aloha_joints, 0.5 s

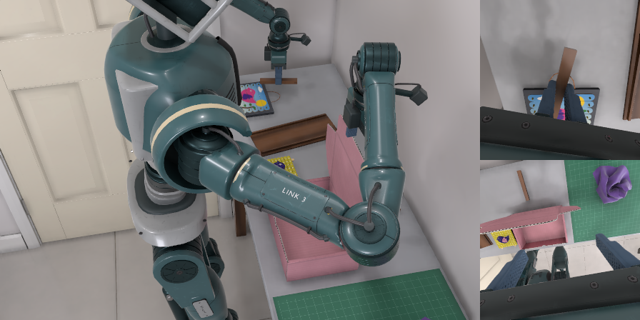R joints 83 51 -58 121 -79 115 -108, 361 -207 386, 0 0 -100, 0 -100 0, 110. L joints 77 74 -111 85 89 -56 -4, 397 486 71, 0 0 -100, -29 -96 0, 15. Torso joints 504. Base. Camera -36 -935 1141, 15 71 -69, 97 -23 -3
[1.341, 1.286, -1.943, 1.489, 1.550, -0.972, -0.075, 0.14, 1.450, 0.883, -1.010, 2.121, -1.382, 2.007, -1.884, 1.00, 0.504, 0.000, 0.000, 0.000]

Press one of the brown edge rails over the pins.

[1.261, 1.523, -1.951, 1.565, 1.557, -0.884, -0.033, 0.00, 1.449, 0.883, -1.010, 2.119, -1.384, 2.007, -1.886, 1.00, 0.504, 0.000, 0.000, 0.000]
